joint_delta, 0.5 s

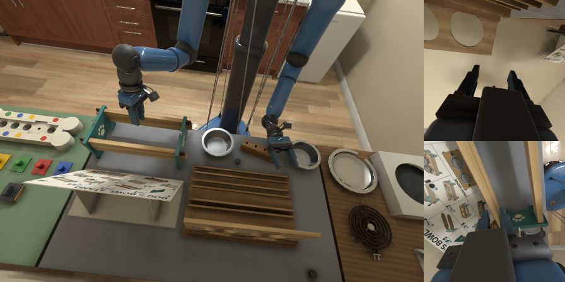R joints 15 16 107 5 -109 80, 544 -321 245, 25 2 -97, -97 5 -24, 24. L joints -9 -15 80 -126 -42 -46, 500 271 143, 92 40 5, -40 92 -2, 64. Torso joints 845. Base. Camera 902 14 833, -51 -7 -86, -27 96 8

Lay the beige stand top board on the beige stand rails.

R498505489498504501500 L501506492500501502500 B515505480
